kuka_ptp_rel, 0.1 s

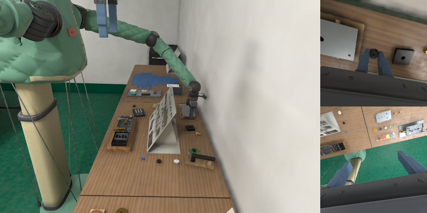R joints 51 102 -29 123 -71 104 -152, 470 -589 688, 0 0 -100, 0 -100 0, 110. L joints 74 28 -111 74 -97 59 -130, 851 155 61, 0 0 -100, -1 -100 0, 20. Torso joints 932. Base. Camera 603 -1183 745, 2 91 -42, 100 0 3

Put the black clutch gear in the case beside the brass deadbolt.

L: PTP_REL {A1 1.34, A2 2.46, A3 0.58, A4 2.69, A5 0.17, A6 0.82, A7 4.00}
L: GRIP(0.5)
